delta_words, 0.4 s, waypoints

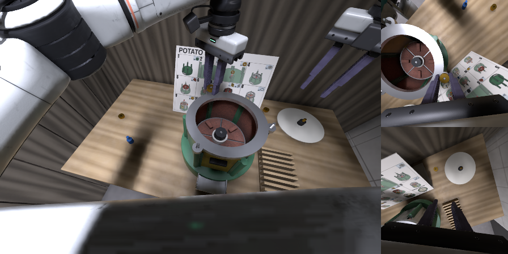R 370 247 306, 0 100 0, 72 0 -69, 44. L 71 287 357, 0 100 0, -65 0 76, 29. Base. Head -3 56. Camera 524, 0 83 56, 100 0 0

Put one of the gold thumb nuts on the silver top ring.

R right 0 tipaway 0 L down 2 away 1 tipaway 0 open 14 E500500
